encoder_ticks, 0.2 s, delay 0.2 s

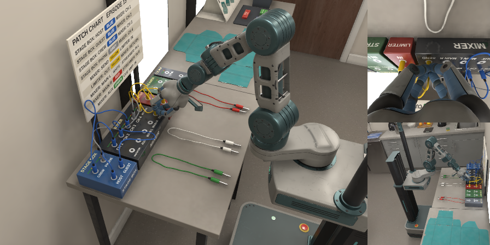R joints -27 48 7 136 -12 1 -62, 621 -13 942, 61 -2 -79, 57 71 42, 1, tips 0 -7 159, 12 0 159, 0 13 155, -14 0 156. Torso joints 590. Base. Camera 215 845 1758, 24 -69 -68, -94 -35 2
1744,2595,2130,3597,1915,2057,1337,1,0,-7,159,12,0,159,0,13,155,-14,0,156,590,0,0,2048

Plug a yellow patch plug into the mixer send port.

1744,2595,2129,3598,1914,2056,1337,23,0,-22,158,22,0,157,0,23,157,-22,0,157,590,0,0,2048
